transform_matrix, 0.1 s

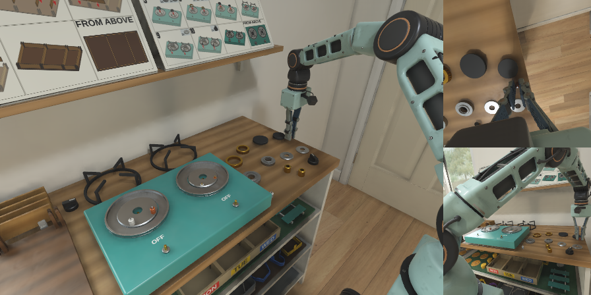R 586 -312 813, 1 0 -100, 0 -100 0, 11. Base. Camera 101 426 1291, 66 -53 -53, -64 -77 -2
matrix: 1.000 0.003 0.005 0.586 0.003 -1.000 -0.001 -0.312 0.005 0.001 -1.000 0.813; gripper: 0.011
base: 0.000 0.000 0.000

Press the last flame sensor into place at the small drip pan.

matrix: 1.000 0.003 0.006 0.584 0.003 -1.000 -0.001 -0.301 0.006 0.001 -1.000 0.839; gripper: 0.000
